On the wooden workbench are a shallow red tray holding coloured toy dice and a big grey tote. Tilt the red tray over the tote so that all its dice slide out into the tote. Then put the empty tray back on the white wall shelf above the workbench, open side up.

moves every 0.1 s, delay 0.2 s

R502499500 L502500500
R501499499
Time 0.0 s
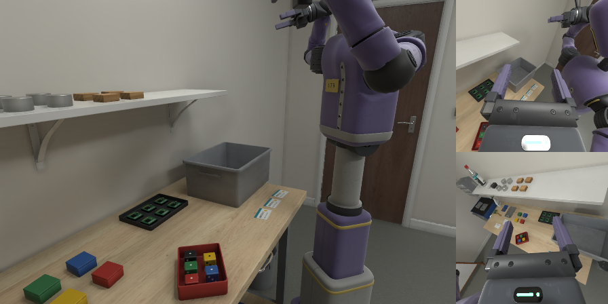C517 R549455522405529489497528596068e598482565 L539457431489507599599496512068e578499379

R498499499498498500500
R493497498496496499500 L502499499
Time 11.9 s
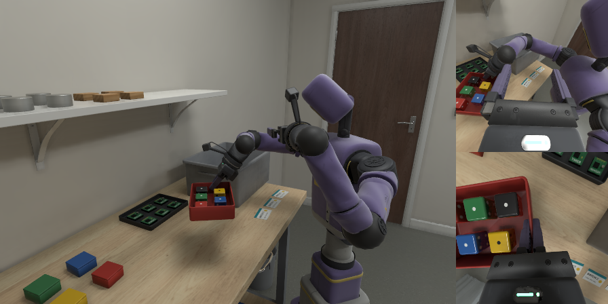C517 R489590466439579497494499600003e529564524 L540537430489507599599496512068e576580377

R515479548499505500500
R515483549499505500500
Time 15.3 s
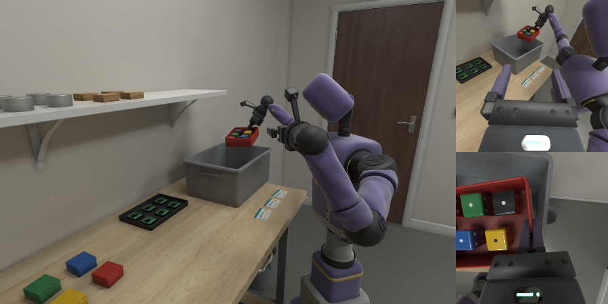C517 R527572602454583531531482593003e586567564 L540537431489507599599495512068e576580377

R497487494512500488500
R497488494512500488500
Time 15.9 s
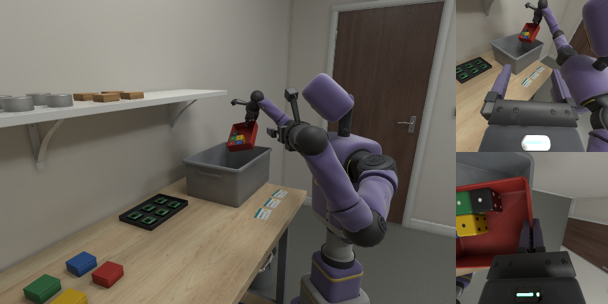C517 R525565600477580555521449583003e578563564 L540537431489507599599496512068e576580377

R496492493509500491500e487497496
R497494494508500492500e491496497
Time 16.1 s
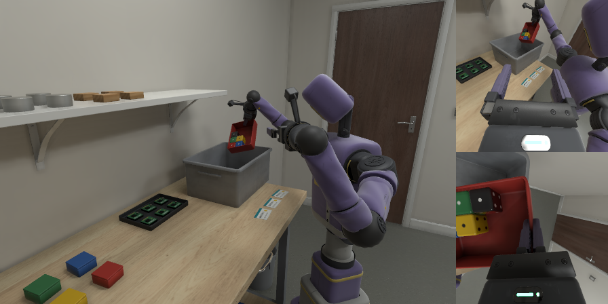C517 R523563599486575565514437576003e572563562 L540537431489507599599496512068e576580377

R497494494508499491500e495489496
R496494493510499489500e496485496
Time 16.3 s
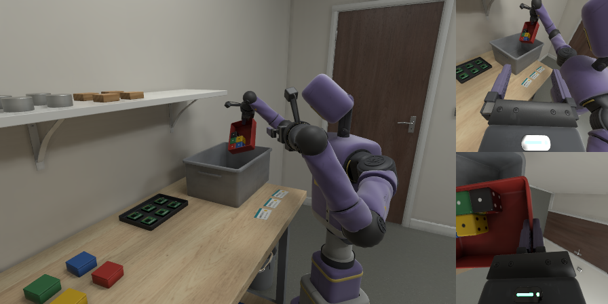C517 R522561597492570570510430571003e570562562 L539537431489507599599495512068e576580377

R494494491512499489500e497480495
R494495490512499488500e498475493
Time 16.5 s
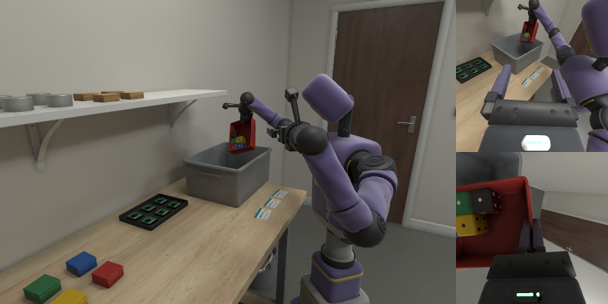C517 R521560597497566575504425566003e570558561 L540537431489507599599496512068e576580377

R494495489512499487500e494470489
R494495490512500488500e491471486
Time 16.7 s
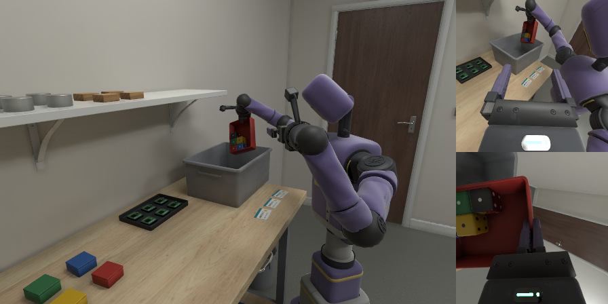C517 R519559595502558582497418558003e569553560 L539537431489507599599496512068e576580377

R494496490512500488500e488473484
R494497490512499487500e485475482
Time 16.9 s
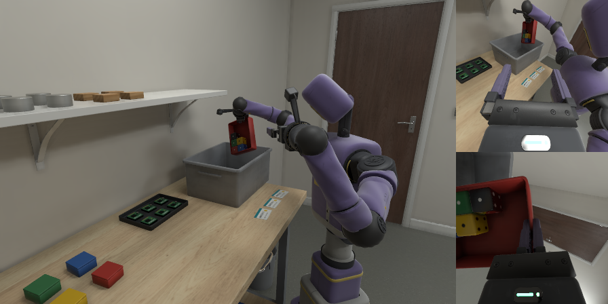C517 R517559593507549587488414549003e568547557 L540537431489507599599496512068e576580377

R494498490513499487500e482478480
R494499491513500487500e480482478
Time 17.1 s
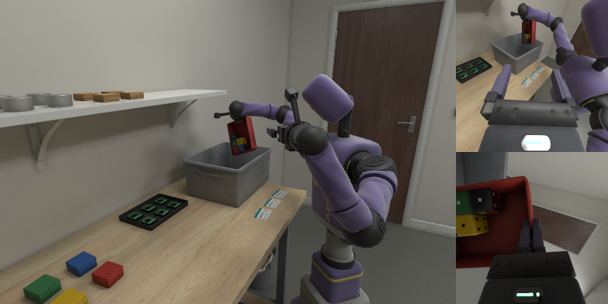C517 R515558591511542590482411543003e566544555 L540537431489507599599496512068e576580377

R494499491512500487500e477485477
R494500490512500487500e476489476
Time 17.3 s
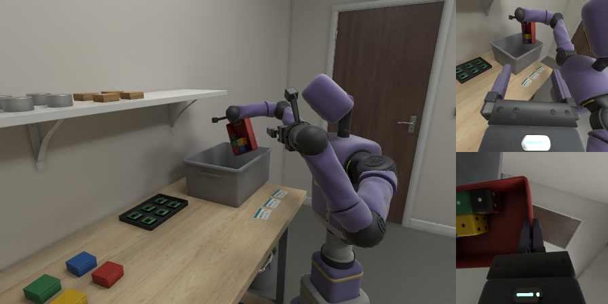C517 R513558589514528595471409531003e561537549 L540537431489507599599496512068e576580377

R495501490513500487500
R495502491513500487500
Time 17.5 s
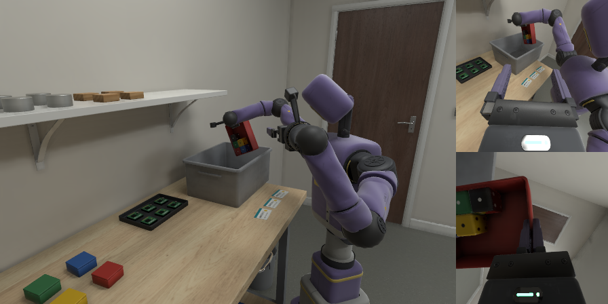C517 R512558588516520597464410525003e559536546 L539537431489507599599495512068e576580377

R494502492513500486500
R494503492513500486500
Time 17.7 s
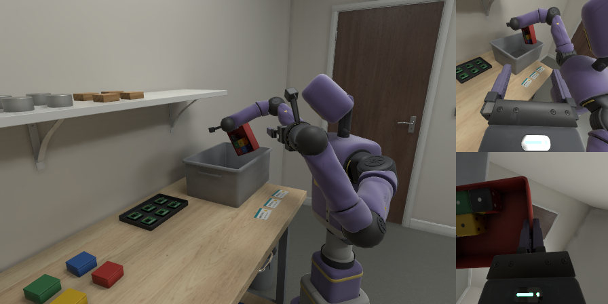C517 R510559585518508598456412515003e555535542 L539537431489507599599495512068e576580377

R495503492512499488500
R498503493509499491500
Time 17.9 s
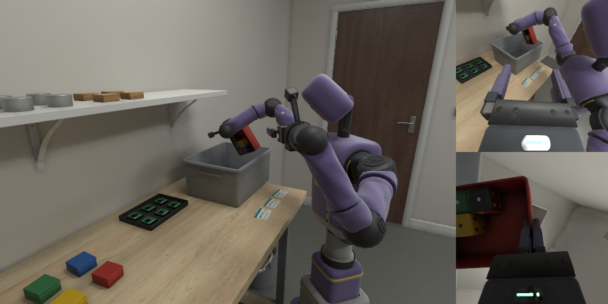C517 R508560584518496598447416507003e550536539 L540537431489507599599496512068e576580377

R500502496506500494500
R501500499
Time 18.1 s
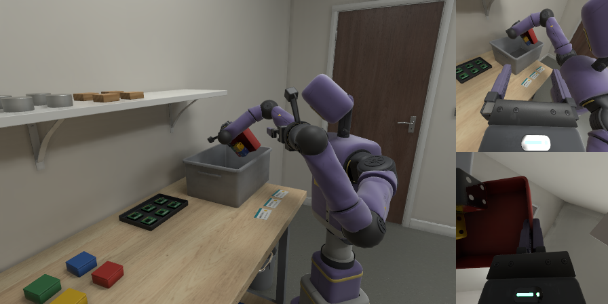C517 R506561582516483597438422497003e546538536 L540537431489507599599496512068e576580377

hold
R502499499
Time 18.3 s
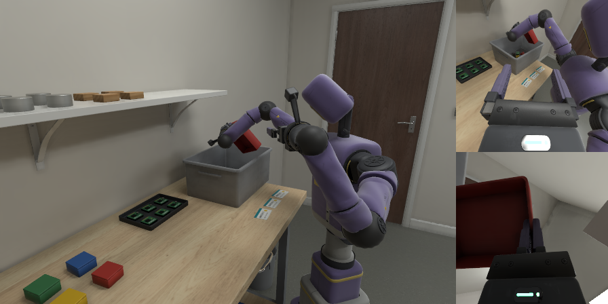C517 R506562581516479596435424494003e545539536 L540537431489507599599496512068e576580377

R502499499500500499500
hold
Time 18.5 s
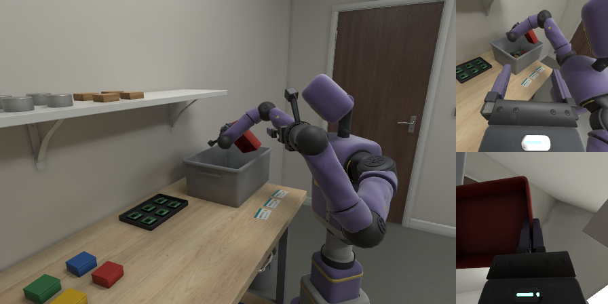C517 R506562581516479597435424494003e545539536 L540537431489507599599496512068e576580377

R502499499501500500500
hold
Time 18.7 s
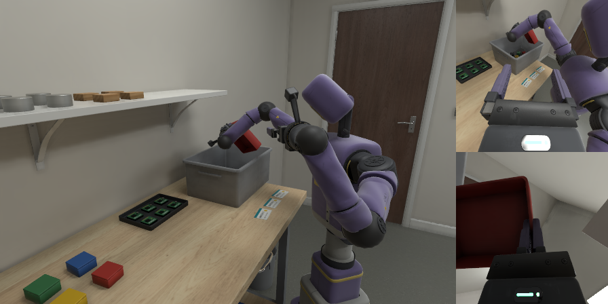C517 R506562581516479597435424494003e545539536 L540537431489507599599496512068e576580377

hold
hold
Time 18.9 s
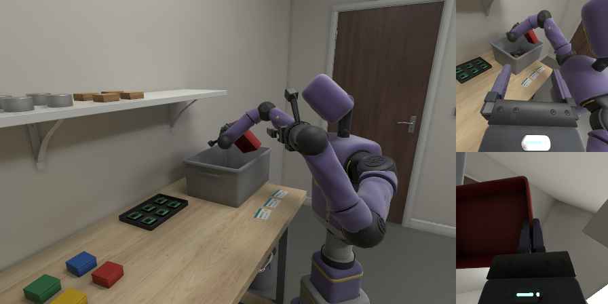C517 R506562581516479596435425494003e545539536 L540537431489507599599496512068e576580377

hold
R502498497
hold
R502498498
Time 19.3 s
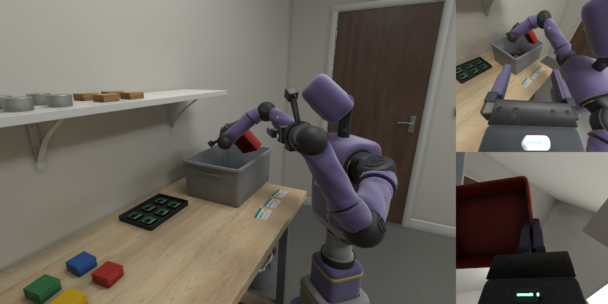C517 R506562581516479596435424494003e545539536 L540537431489507599599496512068e576580377

hold
hold
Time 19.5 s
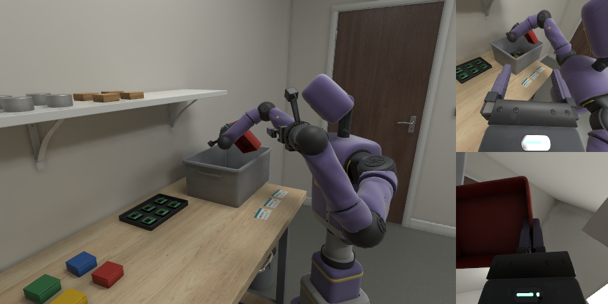C517 R506562581516479596435424494003e545539535 L540537431489507599599496512068e576580377

R504496499497500502500
R506494498494500506500
R509491497491501510500
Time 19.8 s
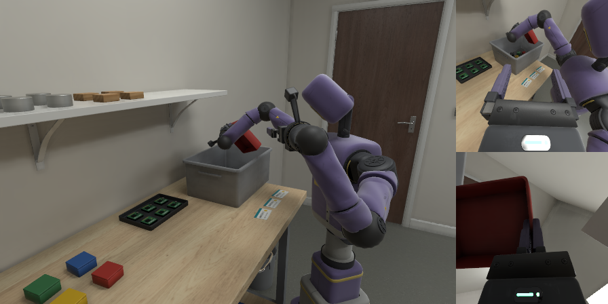C517 R506562581516479596435424494003e545539535 L540537431489507599599496512068e576580377

R511489496489502512500
R511489494488502513500
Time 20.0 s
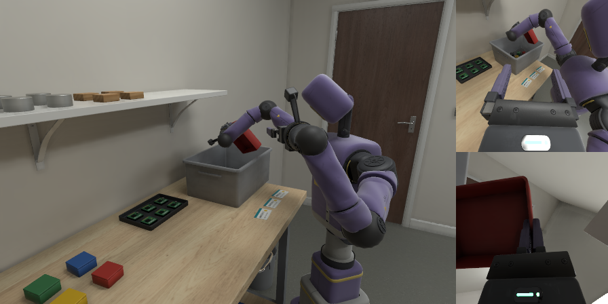C517 R507560580517486598440420499003e548536537 L540537431489507599599496512068e576580377

R511489493488502513500
R511489494488502513500
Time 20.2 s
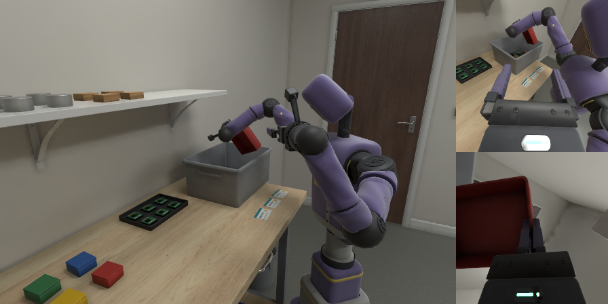C517 R509558580519497598447415508003e552533538 L540537431489507599599496512068e576580377

R511491494488502514500
R511492493488502514500
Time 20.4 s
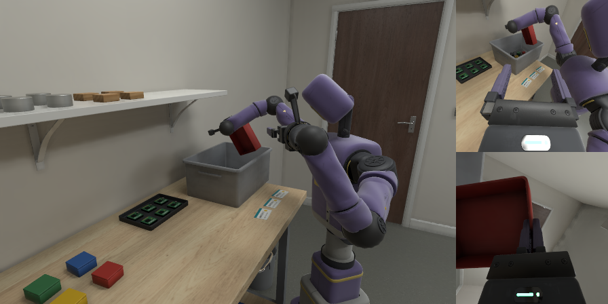C517 R511556578520509598456412517003e555532540 L540537431489507599599496512068e576580377

R511493493488502513500
R511494494488502513500e513493501
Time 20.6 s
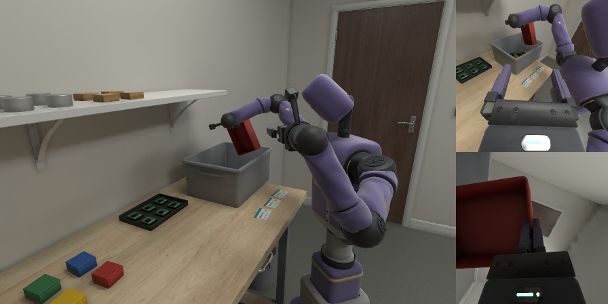C517 R513555577520521596467410527003e559530541 L540537431489507599599496512068e576580377

R511495494488502514500e513494502
R510496493488502514500e513498505
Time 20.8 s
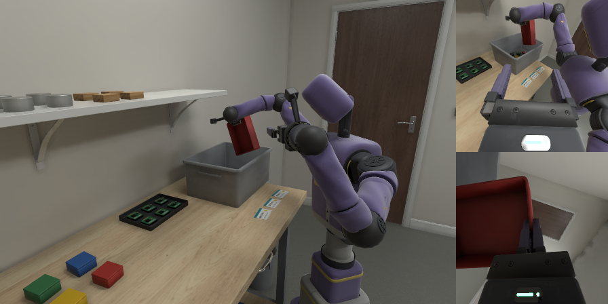C517 R515554576519529594474410533003e561530542 L540537431489507599599496512068e576580377

R509497493488502514500e513497503
R508498493488502514500e513495501
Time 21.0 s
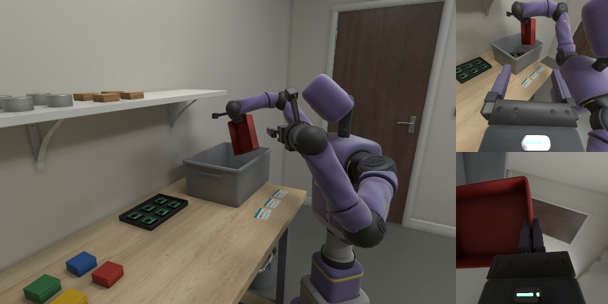C517 R517553575516540590484411542003e564529543 L540537431489507599599495512068e576580377

R508499492488502514500e513499504
R508500492489501514500e513503507
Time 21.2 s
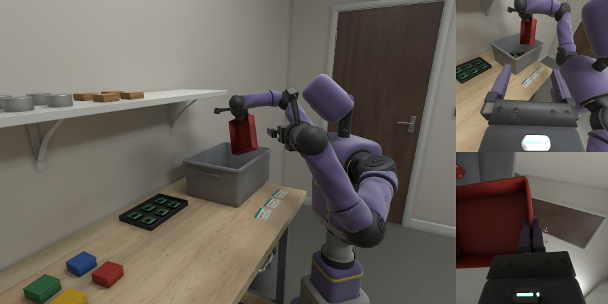C517 R519552573512552584496415553003e569528544 L540537431489507599599496512068e576580377

R507500493489501514500e513501505
R506501492488502514500e514499502
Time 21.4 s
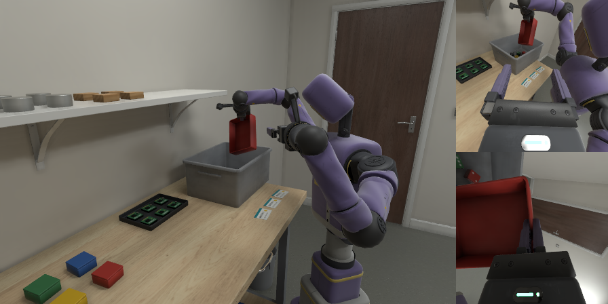C517 R520552571506561579506421561003e573528546 L540537431489507599599496512068e576580377

R506502491488502514500e513502504
R505503491488502514500
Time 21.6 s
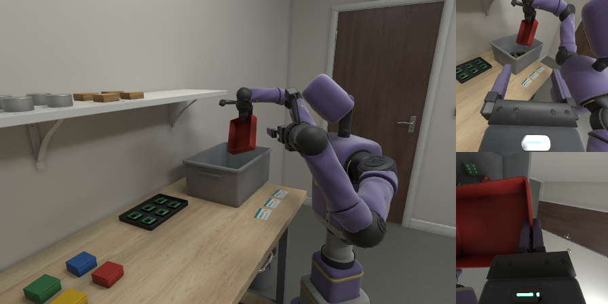C517 R521553570500568573515428567003e577528547 L540537431489507599599496512068e576580377

R504503492488502515500
R503503492489502515500
